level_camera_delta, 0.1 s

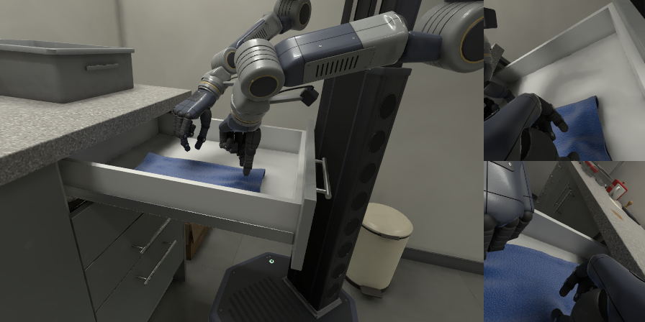R -108 240 606, -7 99 -11, -61 -13 -78, 9, tips 16 29 122, 16 63 123, 6 43 73, -10 40 65, -21 39 58. L 21 245 519, 0 100 -3, 18 -2 -98, 18, tips 15 -24 124, 16 -70 125, 6 -43 74, -10 -40 66, -21 -39 59. Camera 1067, 3 41 91, 100 -7 0

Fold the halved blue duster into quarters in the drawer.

R528496503494516494503t499492502i498509502m500500501r500500501l500500501 L501497492500485500503t500503501i499497501m500500501r500500501l500500501
